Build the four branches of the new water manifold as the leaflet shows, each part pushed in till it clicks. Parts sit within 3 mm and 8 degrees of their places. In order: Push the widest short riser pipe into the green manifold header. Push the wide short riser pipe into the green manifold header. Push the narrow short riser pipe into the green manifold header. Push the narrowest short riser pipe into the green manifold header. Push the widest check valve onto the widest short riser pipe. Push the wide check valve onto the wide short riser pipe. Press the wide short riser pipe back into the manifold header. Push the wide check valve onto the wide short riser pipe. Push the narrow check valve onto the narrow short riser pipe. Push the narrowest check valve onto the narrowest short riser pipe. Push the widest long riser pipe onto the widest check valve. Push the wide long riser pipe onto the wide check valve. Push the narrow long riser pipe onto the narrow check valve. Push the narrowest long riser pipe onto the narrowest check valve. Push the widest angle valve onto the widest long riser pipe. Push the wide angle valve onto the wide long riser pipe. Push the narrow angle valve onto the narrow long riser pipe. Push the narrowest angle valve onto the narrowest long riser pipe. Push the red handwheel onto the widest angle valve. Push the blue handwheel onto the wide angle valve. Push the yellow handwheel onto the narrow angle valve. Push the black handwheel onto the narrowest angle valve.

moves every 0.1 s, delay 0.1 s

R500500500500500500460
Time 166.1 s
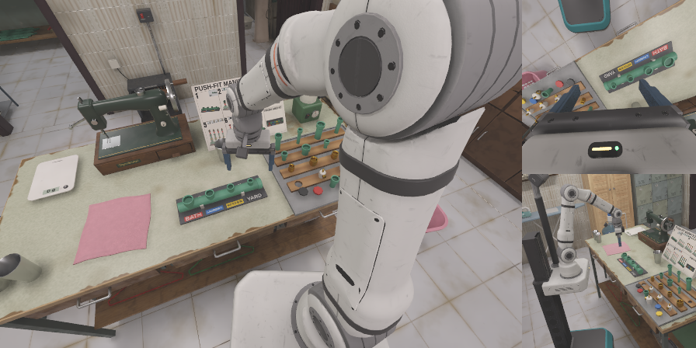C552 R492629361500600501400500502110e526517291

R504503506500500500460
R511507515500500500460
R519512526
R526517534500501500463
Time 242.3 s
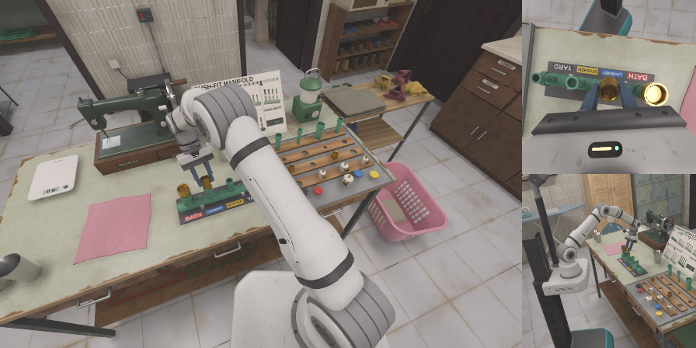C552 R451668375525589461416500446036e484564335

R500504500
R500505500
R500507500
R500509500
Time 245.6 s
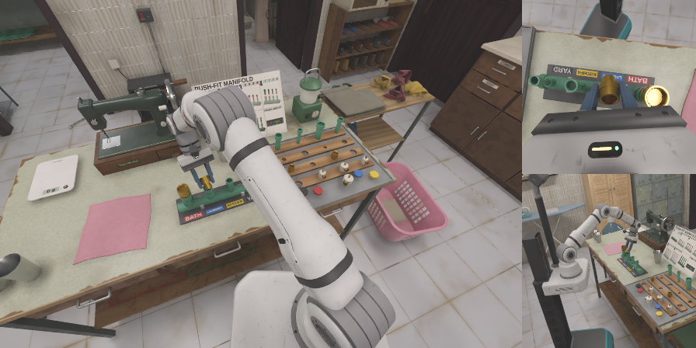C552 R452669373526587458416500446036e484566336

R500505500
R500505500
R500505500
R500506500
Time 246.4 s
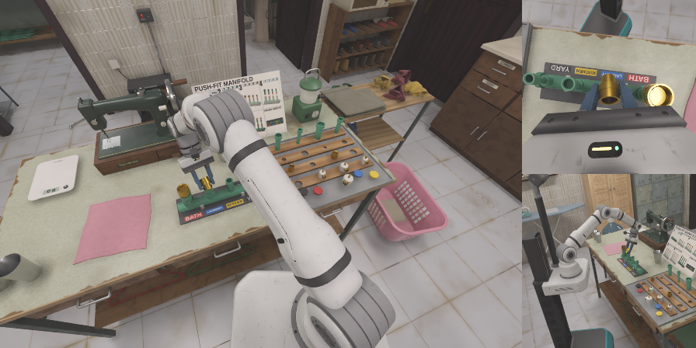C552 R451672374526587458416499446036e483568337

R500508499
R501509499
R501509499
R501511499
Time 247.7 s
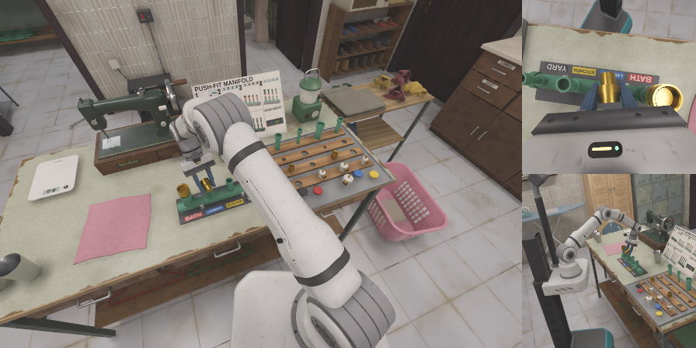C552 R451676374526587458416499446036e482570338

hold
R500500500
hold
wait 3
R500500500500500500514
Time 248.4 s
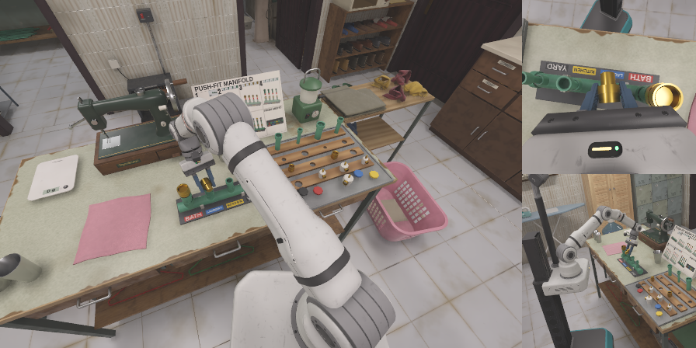C552 R451676374526587458416500446036e482570338

R500500500500500500508
hold
hold
hold
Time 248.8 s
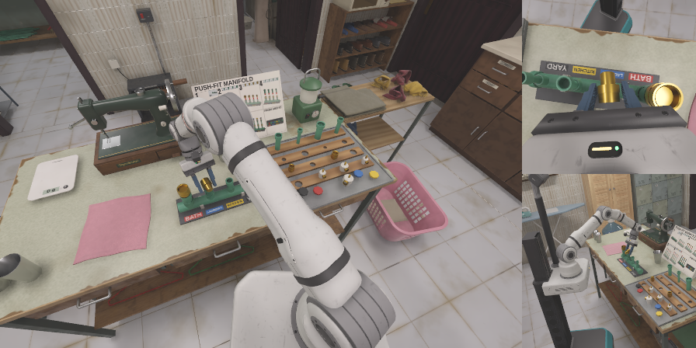C552 R451676374526587458416500446044e482570338

hold
R500500500500500500460
R500500500500500500460
R500500500500500500463
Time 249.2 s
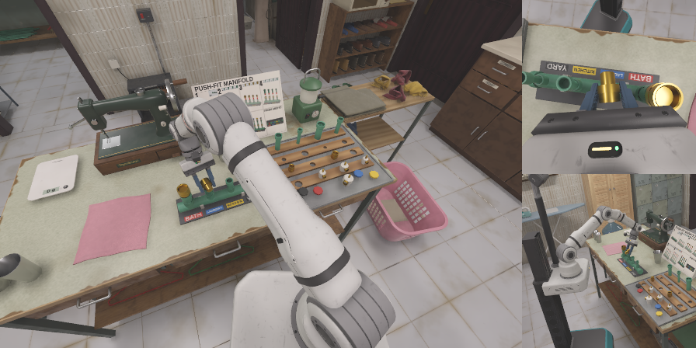C552 R451676374526587458416500446037e482570338

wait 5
R500503499
R501509498
R501513497
R501516497
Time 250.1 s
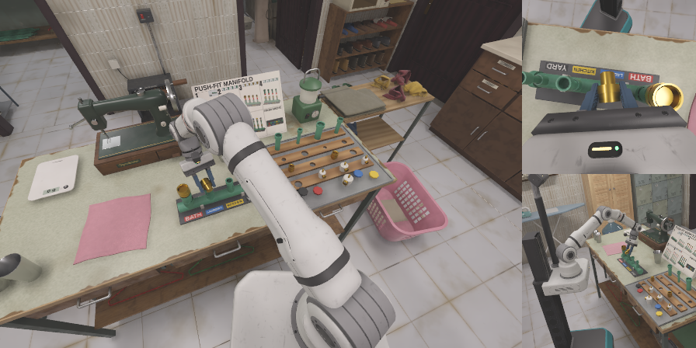C552 R451677374526587458416499446037e482571339

R501516498
R501515499
R501514499
R501514499
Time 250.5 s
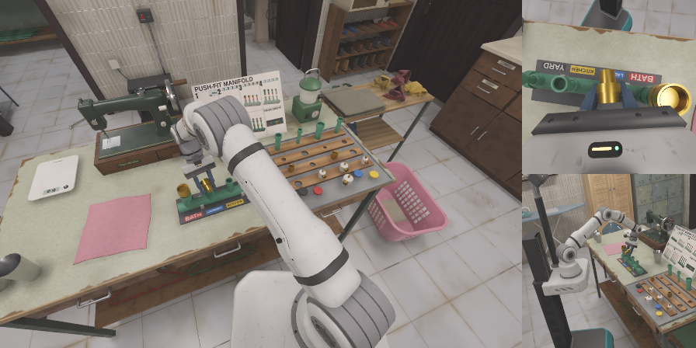C552 R451680374526587458416499446037e481572339

R501514499
R501514499
R500512498
R500512498
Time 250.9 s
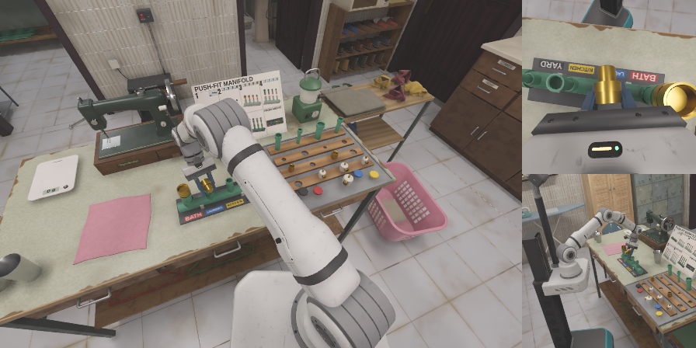C552 R451682374526587458416499446034e481574340

R500513498
R500513498
R501512498
R500499500
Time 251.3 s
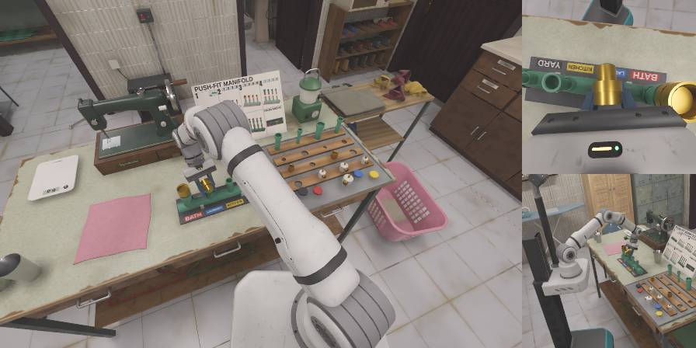C552 R451685374526587459416500446034e481575340

hold
R499496500
hold
hold
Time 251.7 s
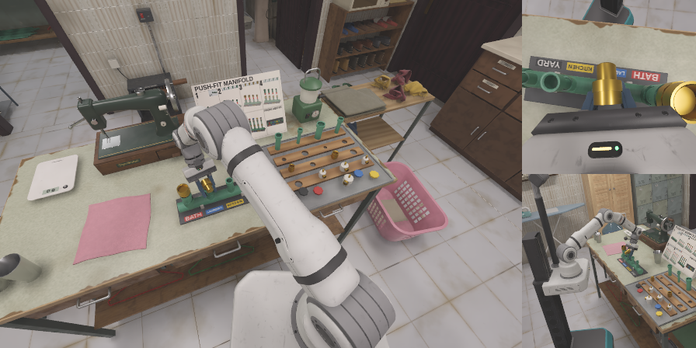C552 R452685374526587459416500446033e481575340

hold
R500499499500500500500
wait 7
R500499500500500500521
hold
hold
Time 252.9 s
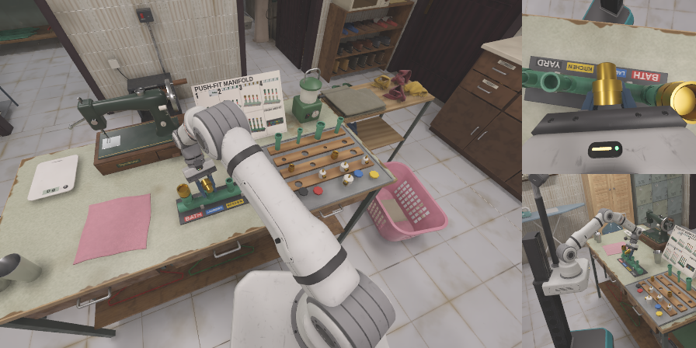C552 R452685374526587459416500446038e481576340

hold
hold
hold
R500499499
R500488499497500499500
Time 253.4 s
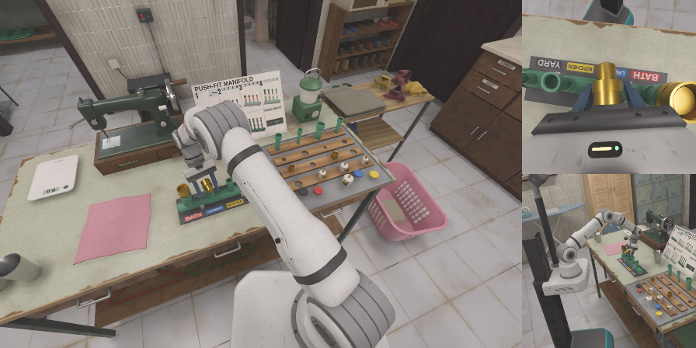C552 R452685374526587459416500446054e481576340

R500476500494500497500
R500472500491500494500
R501476499489500492500
R500483499489500493500
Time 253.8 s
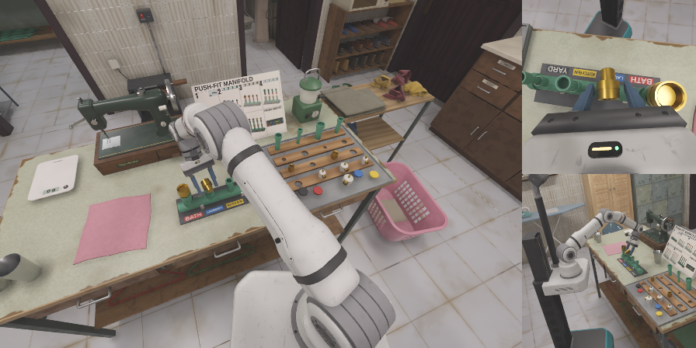C552 R451676374531581451416500446054e481576340

R501488499491500494500
R501494499494500496500
hold
hold
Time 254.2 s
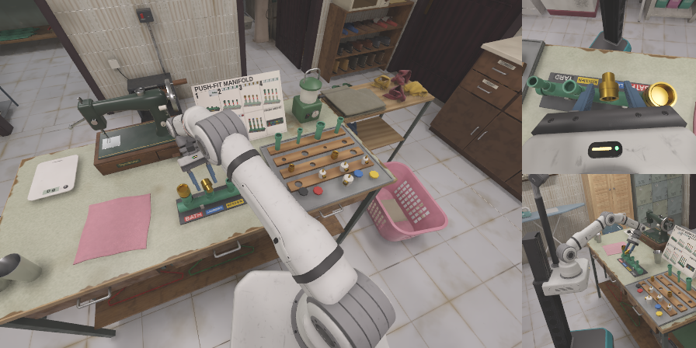C552 R452672373537573442416500446054e480582342

hold
R501503499
R501505499500500500472
R501504499
hold
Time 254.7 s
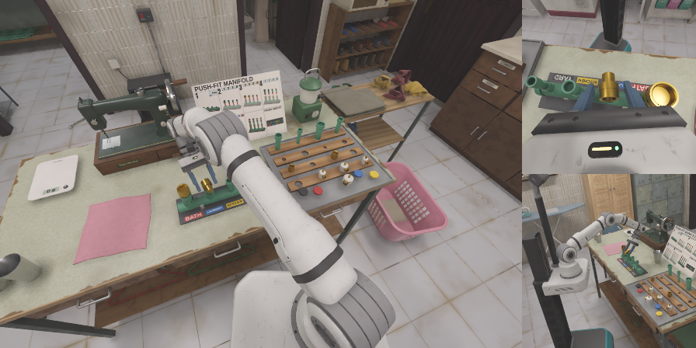C552 R452673373537573442416500446054e480583342

hold
R500500500
hold
hold
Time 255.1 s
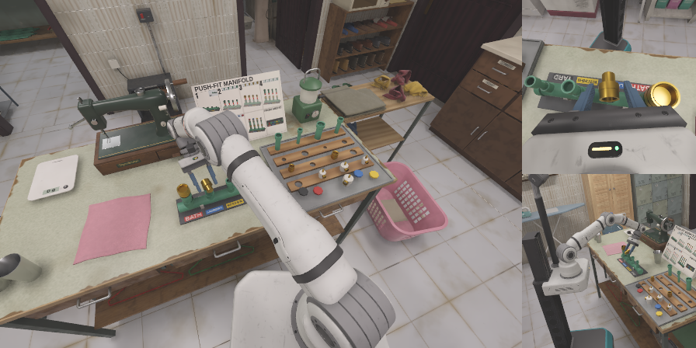C552 R452673373537573442416500446049e479583342

hold
hold
hold
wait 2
R500488500501500500500
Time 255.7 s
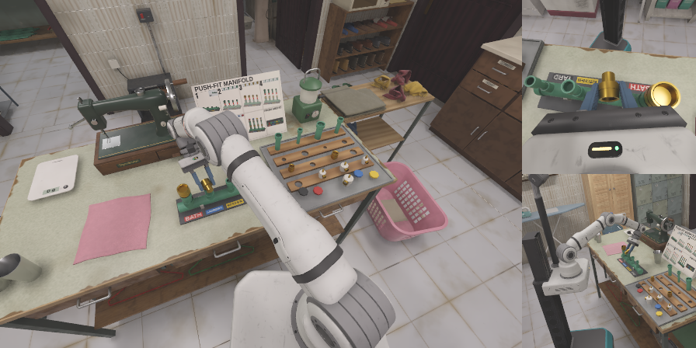C552 R452673373537573442416500446036e479583342

R500477500502499501500
R501475500505495504500
R502484501508491506500
R501490503510488507500
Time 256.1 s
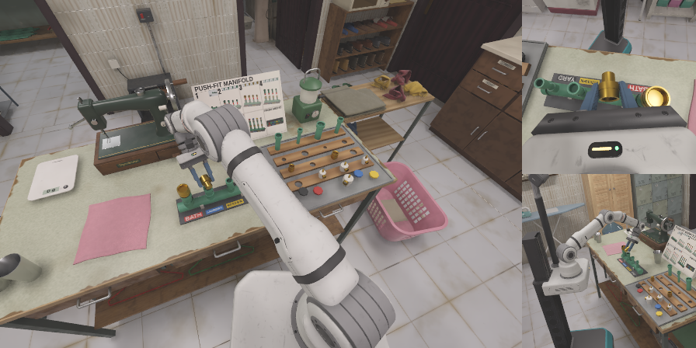C552 R452667373536576446417500444036e481577340

R501493503511487509500
R501495502511487510500
R501496502511487510500
R500497503510487511500
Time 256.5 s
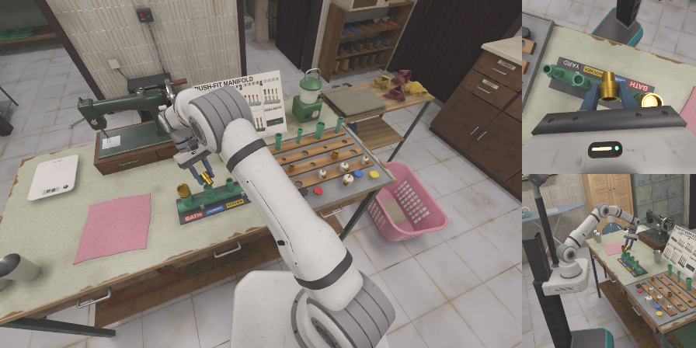C552 R453664375534587465429500430036e483563334

R500498503509487511500
R500498502509487512500
R499498502509487512500
R499497502508487513500
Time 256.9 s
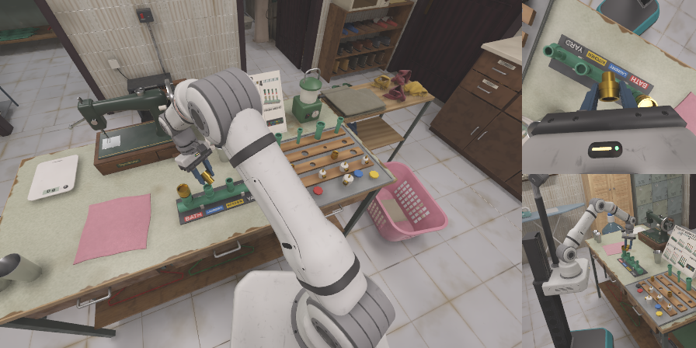C552 R453663376525595483443500418036e487552327

R499498502507487513500
R499498501506487513500
R499498501505487513500
R499498501505487514500
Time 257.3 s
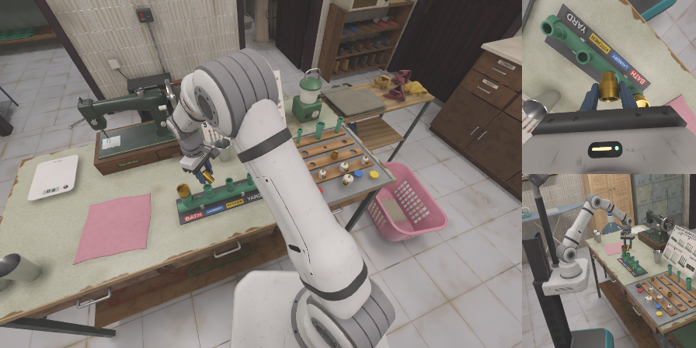C552 R452662377509600497460500408036e492544322

R499498501505487515500
R498498500504487515500
R498498499503487514500
R498499499502486514500
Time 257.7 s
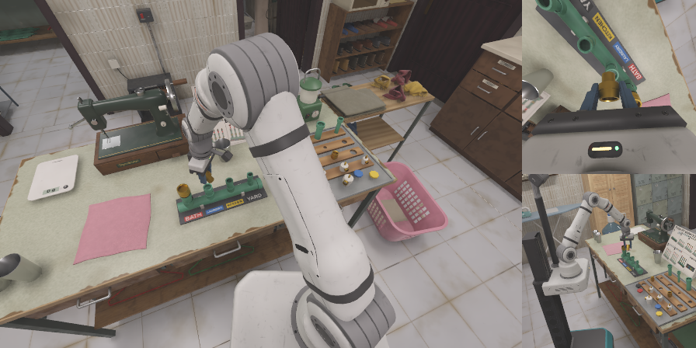C552 R451662377488599503478501403036e498539320

R498498499501486515500
R497498499501487515500
R498499499500487515500
R498500498500486515500
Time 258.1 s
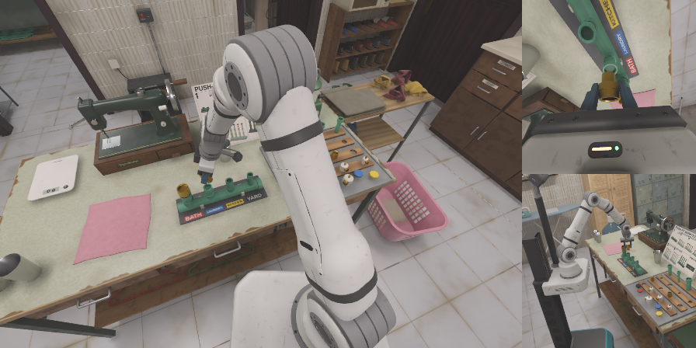C552 R450661377468595501497500400036e503537321

R498501498499486515500
R498503497498487514500
R498505497498488513500
R499509498498491510500
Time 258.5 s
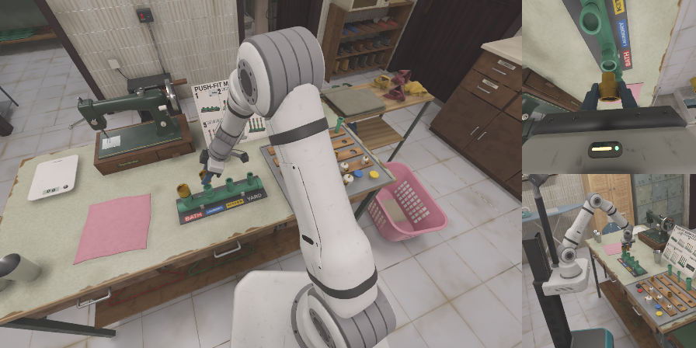C552 R450662376450586492516500401036e507539327

R500512500499495506500
R500510499499498503500
hold
hold
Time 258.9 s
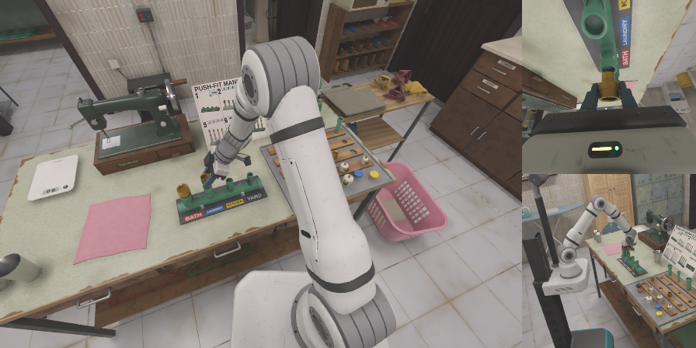C552 R450666375442580486524500403036e507544332

hold
hold
R500502500500500501500
R501504501500500502500
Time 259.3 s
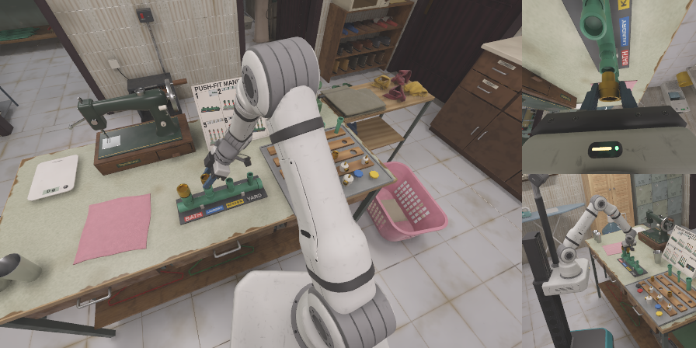C552 R450666375442580486524500403036e507544332

R501505501500500502500
R500504500
R500505499
R500505499
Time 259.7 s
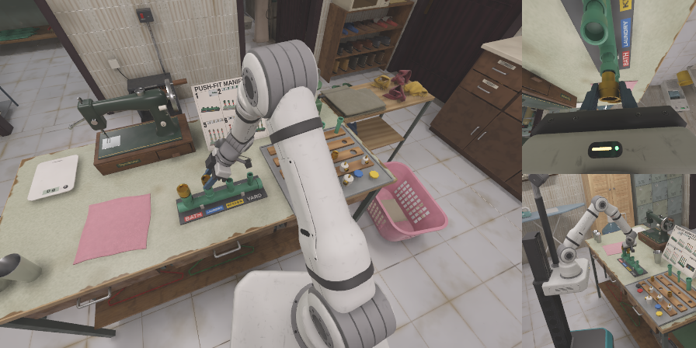C552 R450669375440579486524501403036e507546334

R500505500
R500506501
R500508501500500500500
R501510501
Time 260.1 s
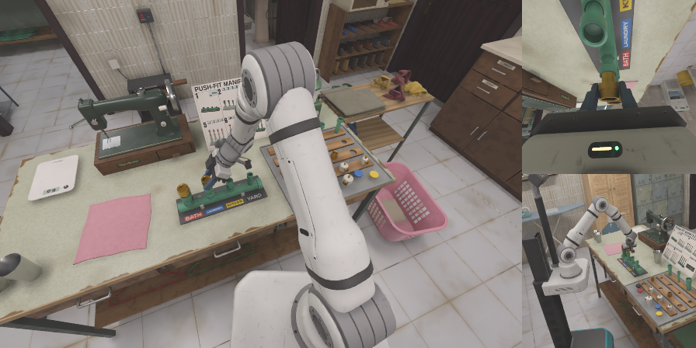C552 R449669376440579485524501403036e507547335

R502512501
R502512501
R502512501
R502511501
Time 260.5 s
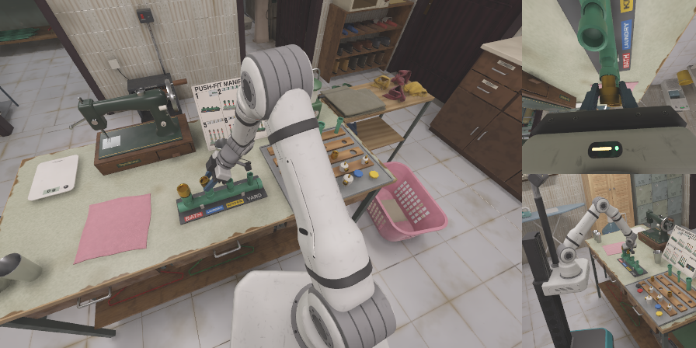C552 R449672375439578485525501403037e506548336

R503512501
R503512502
R502512502
R502512501
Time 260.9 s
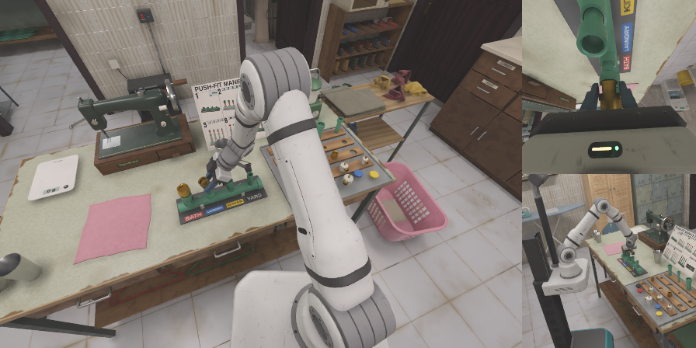C552 R449674375439578485525501403036e506549337

R503512501
R501499501500500500500
R502497501500500499500
hold
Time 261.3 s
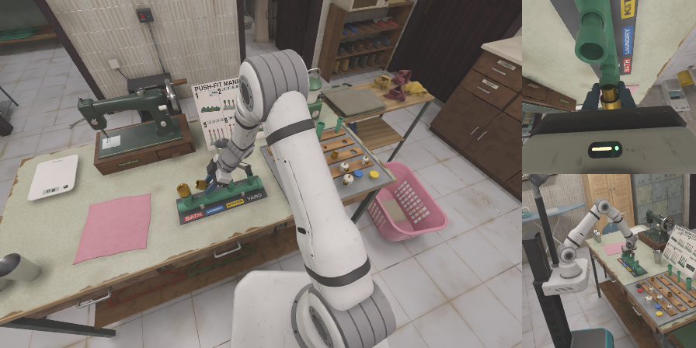C552 R449675375439578485524500403033e506550337

hold
R500499501500500500493
R500499500500500500504
hold
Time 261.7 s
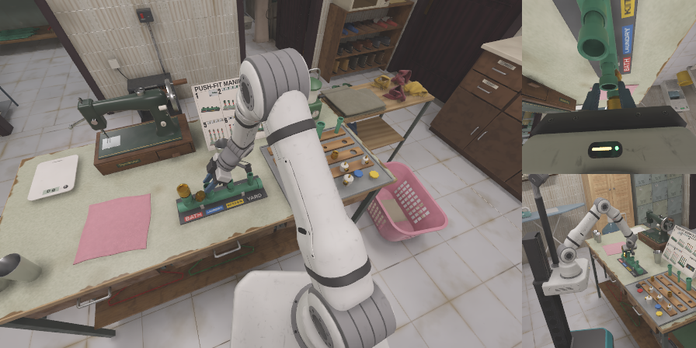C552 R449675375440578485525500403033e506550337

hold
hold
hold
hold
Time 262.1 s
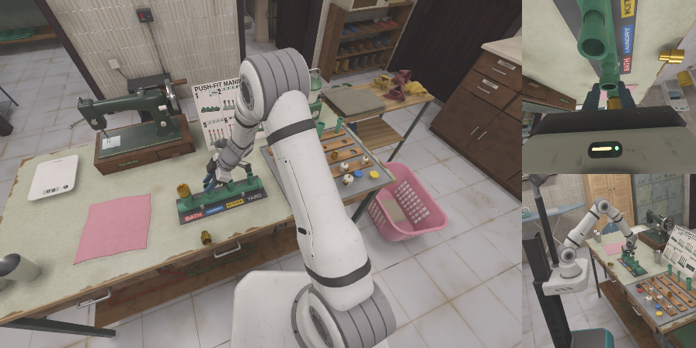C552 R449674375440579485525500403033e506550337

hold
hold
hold
hold
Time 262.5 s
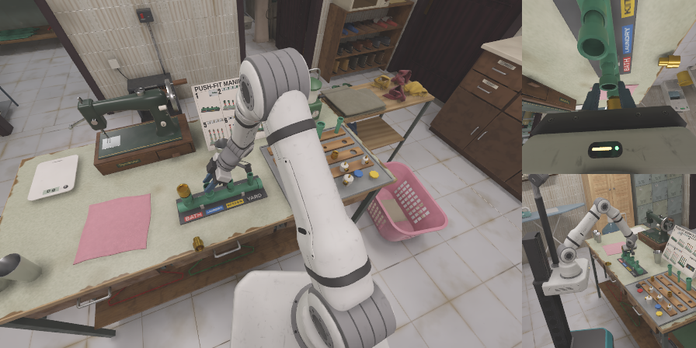C552 R449674375440579485525500403033e506550337

hold
hold
hold
hold
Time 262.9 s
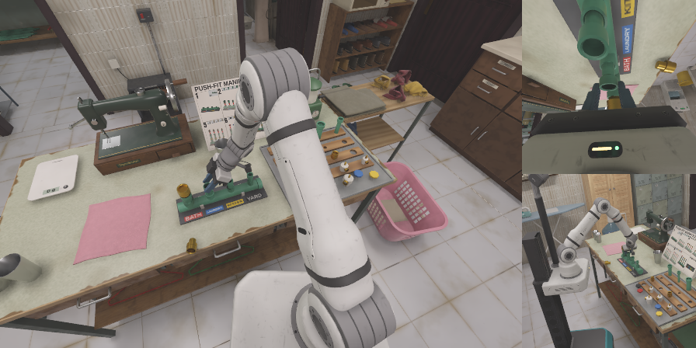C552 R449674375440579485525500403033e506550337

hold
hold
hold
hold
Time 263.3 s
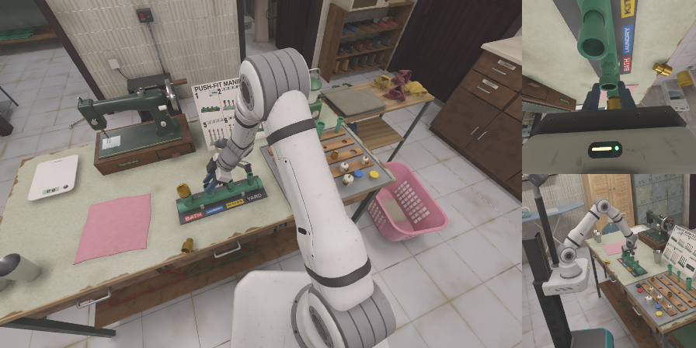C552 R449674375440579485525500403033e506550337

hold
hold
hold
hold
